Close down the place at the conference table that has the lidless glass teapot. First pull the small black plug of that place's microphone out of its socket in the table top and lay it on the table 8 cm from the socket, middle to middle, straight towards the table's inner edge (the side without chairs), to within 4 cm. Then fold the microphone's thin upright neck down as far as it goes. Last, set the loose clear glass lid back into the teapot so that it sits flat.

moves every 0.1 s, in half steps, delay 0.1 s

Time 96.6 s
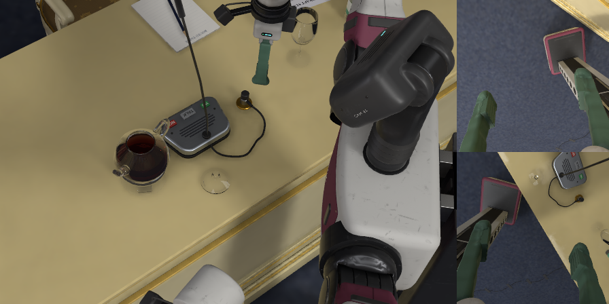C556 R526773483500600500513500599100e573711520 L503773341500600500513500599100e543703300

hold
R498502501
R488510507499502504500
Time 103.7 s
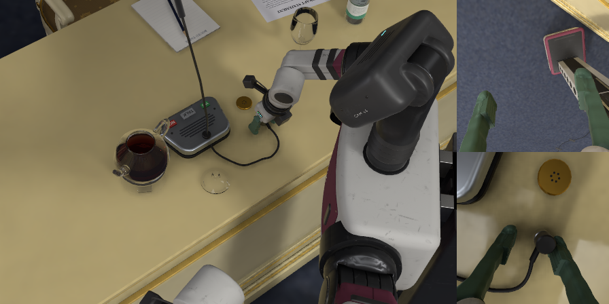C556 R536886526483596522579500561043e595798505 L503773341500600500513500599100e543703300

R497430485500500500460
R486418482500500500460
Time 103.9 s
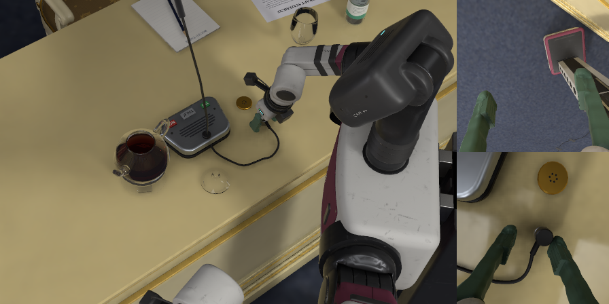C556 R537879524483596522579500561043e597794508 L503773341500600500513500599100e543703300

R469412476
R452414470502502499460
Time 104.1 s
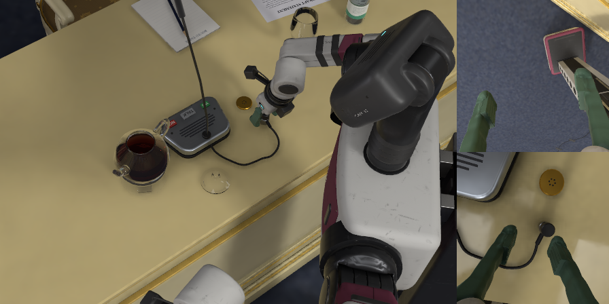C556 R535869522483596522579500561037e597789513 L503773341500600500513500599100e543703300

R438422467505502503500
R430430465509502506500
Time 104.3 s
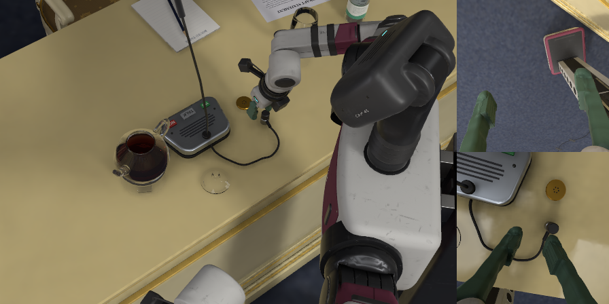C556 R529860518483596524580499560020e593788515 L503773341500600500513500599100e543703300

R426438464510502511500
R428444466511502513500
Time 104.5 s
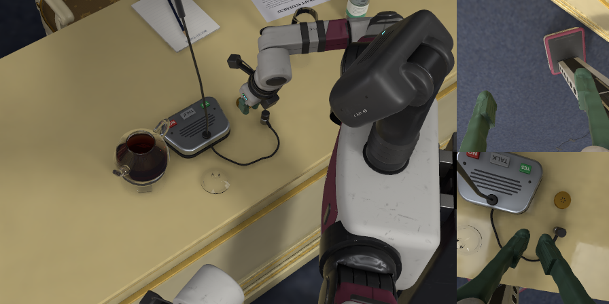C556 R521852514480594527580500560002e587790515 L503773341500600500513500599100e543703300

R435452472512500511500
R444460478510498509500
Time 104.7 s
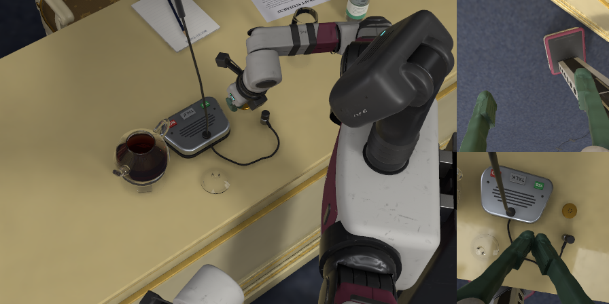C556 R515848512477592530580501559000e584792515 L503773341500600500513500599100e543703300

R455470489509498506500
R466478496509498504500
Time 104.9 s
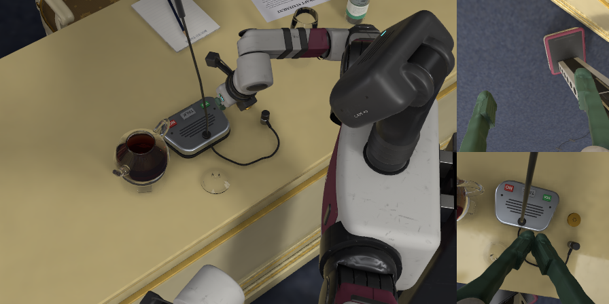C556 R507842509473590535580501560000e577797512 L503773341500600500513500599100e543703300

R482488500
hold
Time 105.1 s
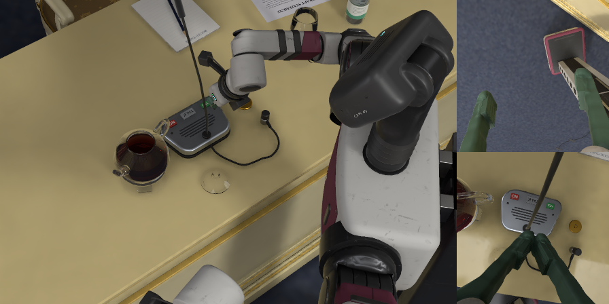C556 R504840509472588537580500561000e575798511 L503773341500600500513500599100e543703300

R502498500
hold
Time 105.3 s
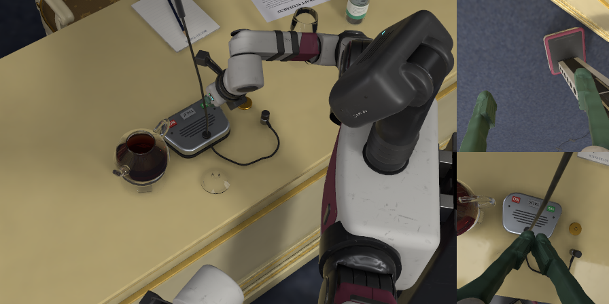C556 R504840509472588537580500561000e575798512 L503773341500600500513500599100e543703300

R499502504
R489508518
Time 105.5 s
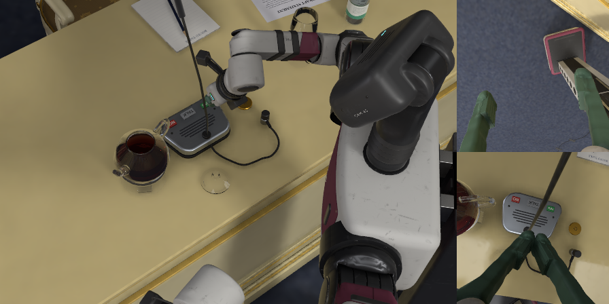C556 R504840509471588537580500561000e575798512 L503773341500600500513500599100e543703300

R479512534
R471512544495500497500
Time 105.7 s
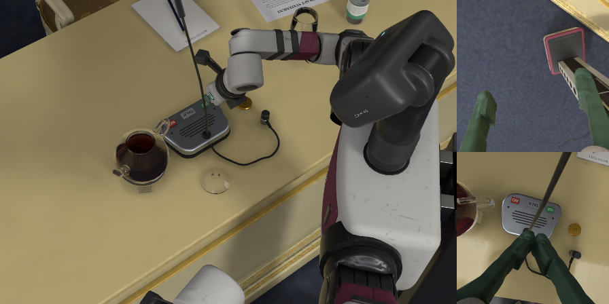C556 R502841511472588537579500561000e574797513 L503773341500600500513500599100e543703300

R463512551489500493500
R458518554486500490500
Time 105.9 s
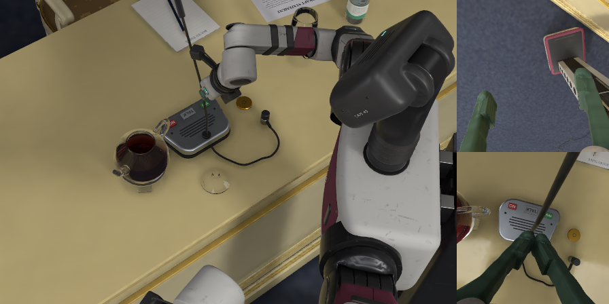C556 R499843517474590535580500561000e570795515 L503773341500600500513500599100e543703300

R455526557482500488500
R457532558481500485500
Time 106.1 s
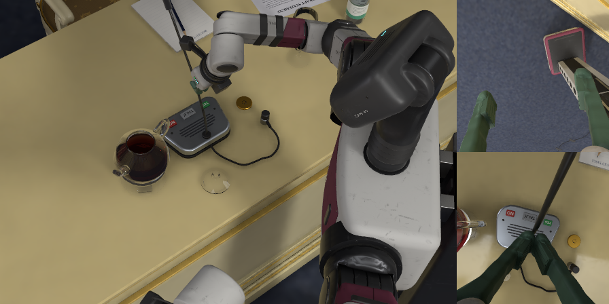C556 R494845523478593529580500561000e564794515 L503773341500600500513500599100e543703300

R463536553483500486500
R469536542486500488500
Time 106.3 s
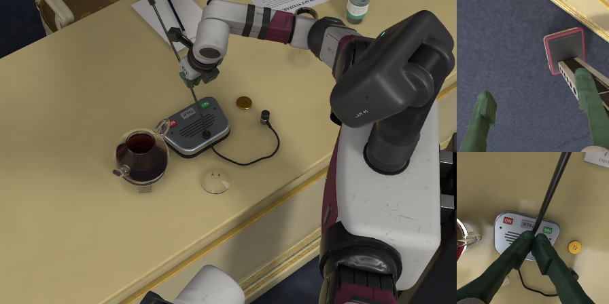C556 R489849529484596522580500561000e556793515 L503773341500600500513500599100e543703300

R476534531488500491500
R482530522491500494500
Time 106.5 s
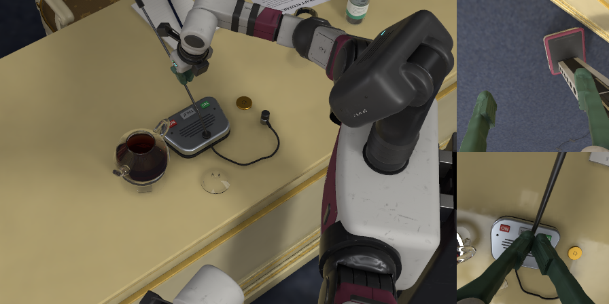C556 R486853533488598516580500561000e550793514 L503773341500600500513500599100e543703300

R489522512495500497500
R495512505
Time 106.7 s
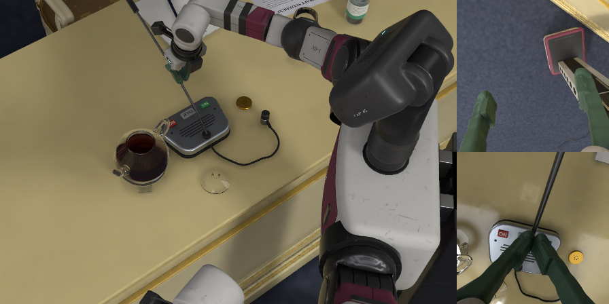C556 R485855535490599513580500561000e548792513 L503773341500600500513500599100e543703300

hold
hold
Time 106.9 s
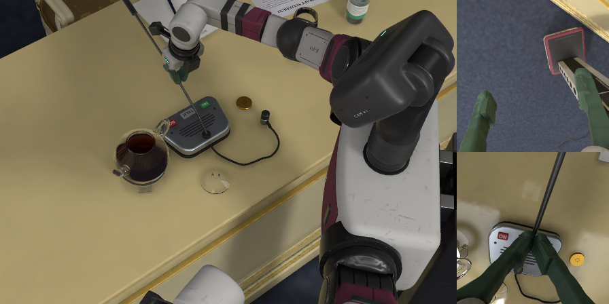C556 R484856535490599512580500561000e546792513 L503773341500600500513500599100e543703300

hold
R505488495
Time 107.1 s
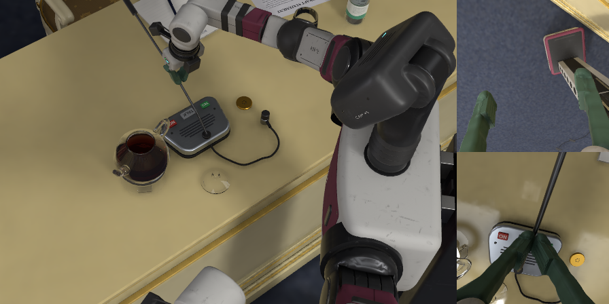C556 R484856535490599513580500561000e546792513 L503773341500600500513500599100e543703300

R516472483499500498540
R535472459489508495540
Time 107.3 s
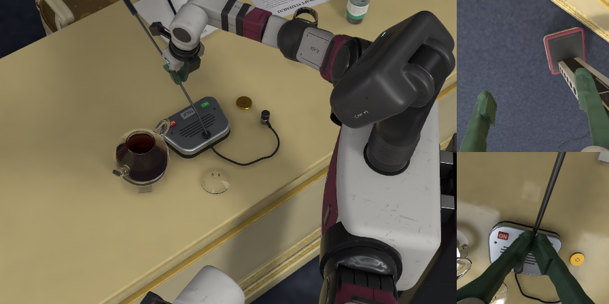C556 R485854534490599513580500561000e549792514 L503773341500600500513500599100e543703300

R550486436480516491540
R560504424474522488540
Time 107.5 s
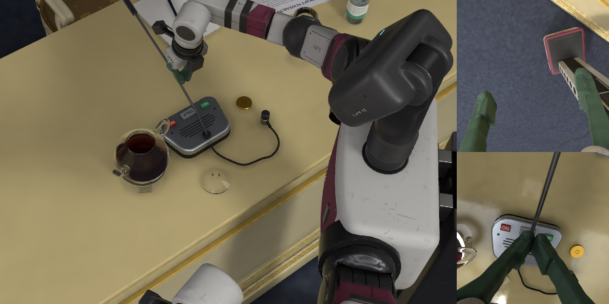C556 R489852529493599508582502557000e553793515 L503773341500600500513500599100e543703300

R561520418470526487540
R553532416470528489540
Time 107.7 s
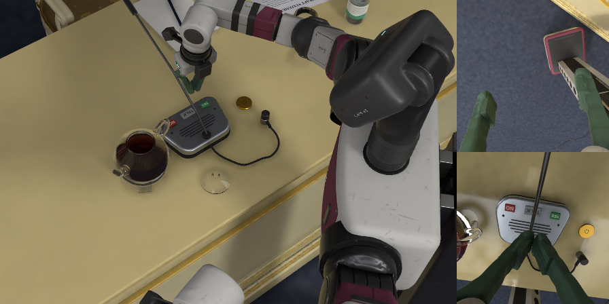C556 R496853521497600498587503549007e557795514 L503773341500600500513500599100e543703300

R543540416472528489537
R532542417476528490500
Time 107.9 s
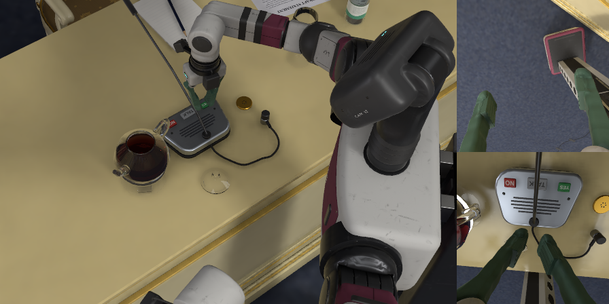C556 R500856514500600490591504542020e559796513 L503773341500600500513500599100e543703300

R524538419477528492500
R517528428479526493500
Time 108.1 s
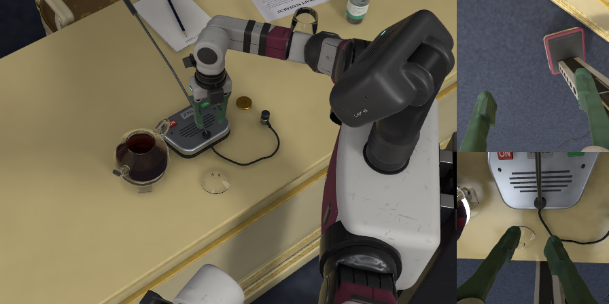C556 R504861503502598479596504529042e563802508 L503773341500600500513500599100e543703300

R515520440483520492500
R511520453486514490500
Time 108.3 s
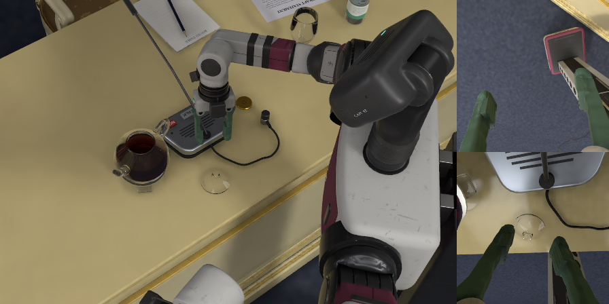C556 R506864495502596472598503519048e564805505 L503773341500600500513500599100e543703300

R507522465489510493500
R503514480495506497500
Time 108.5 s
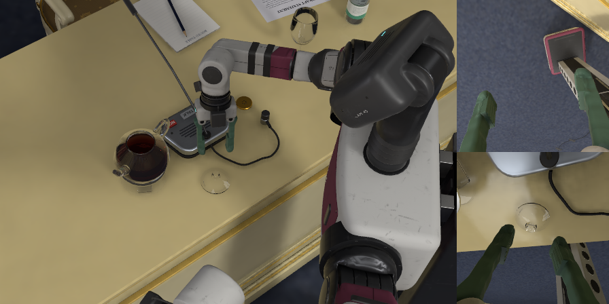C556 R507867490504594467599501515048e564807503 L503773341500600500513500599100e543703300

hold
hold
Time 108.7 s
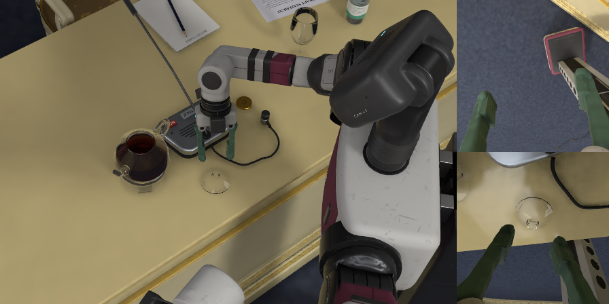C556 R507868488504594466599500513048e564807502 L503773341500600500513500599100e543703300

hold
R500526492500500500496
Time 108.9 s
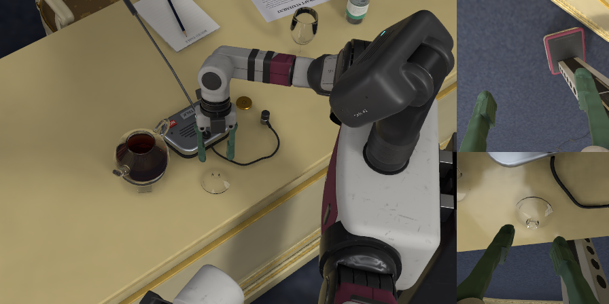C556 R507868488504594466599500513048e564807502 L503773341500600500513500599100e543703300

R500552484
R500556482
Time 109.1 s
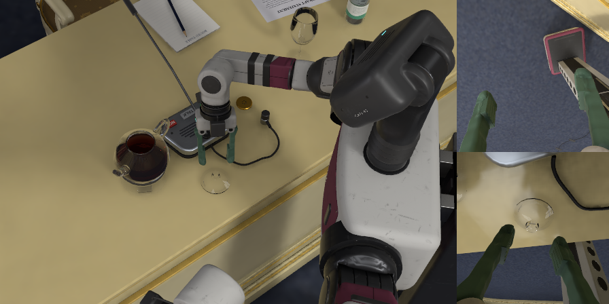C556 R507874487505594466599500513048e563809499 L503773341500600500513500599100e543703300

R501546486500500500506
R502532490
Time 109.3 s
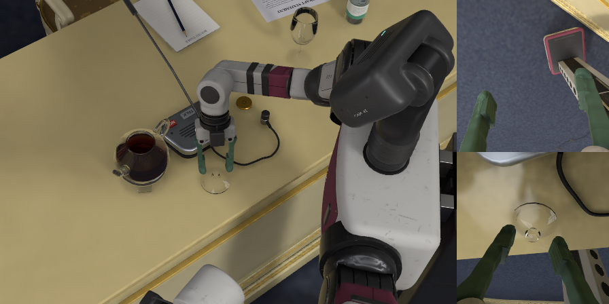C556 R507878485505594466599500513044e562810498 L503773341500600500513500599100e543703300

R501520494502500500460
R501512496502500500460
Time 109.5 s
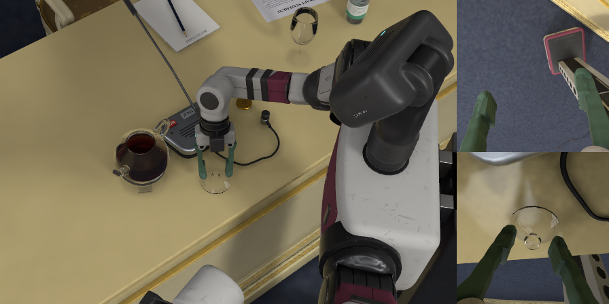C556 R508881484505594466599500513043e561811496 L503773341500600500513500599100e543703300

R500506498500500502461
hold
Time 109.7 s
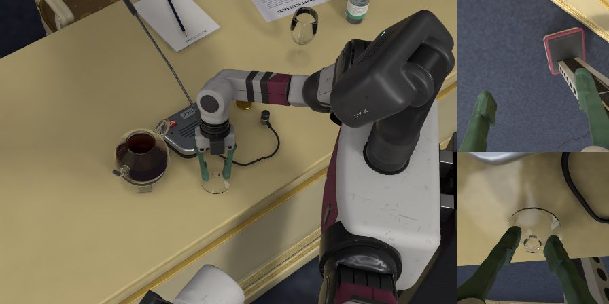C556 R508882484504594466599500513023e561812495 L503773341500600500513500599100e543703300

R500502500
hold
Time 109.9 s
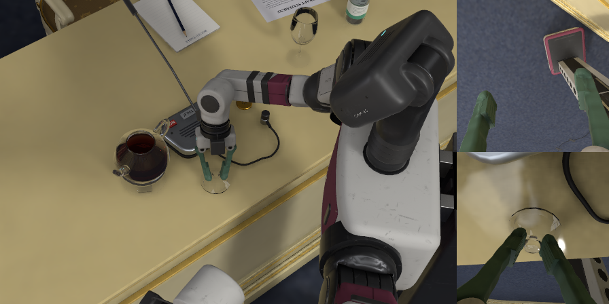C556 R508882484504594466599500513019e561812495 L503773341500600500513500599100e543703300

hold
hold
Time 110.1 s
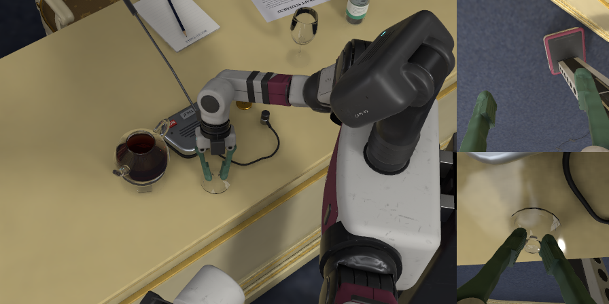C556 R508882484504594466599501513018e561812495 L503773341500600500513500599100e543703300

hold
R498480501
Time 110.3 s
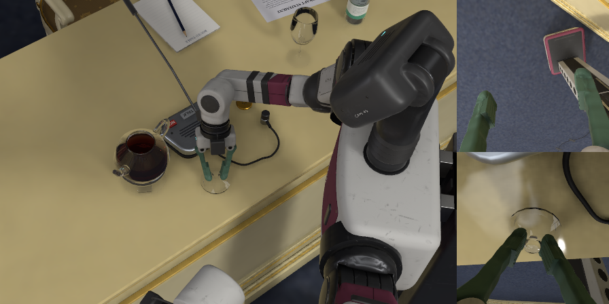C556 R508882484504594466599500513018e561812495 L503773341500600500513500599100e543703300

R496456501
R485434501500508498500
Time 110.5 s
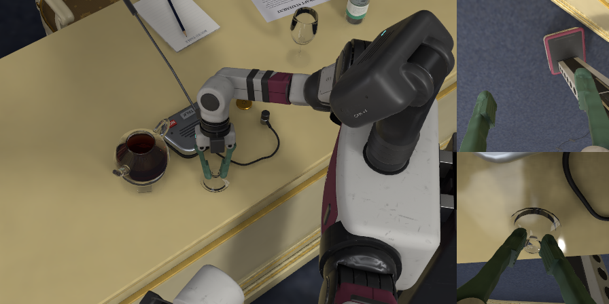C556 R507878484504594466599501513018e563811496 L503773341500600500513500599100e543703300

R475418500500514498500
R465410500500518500500
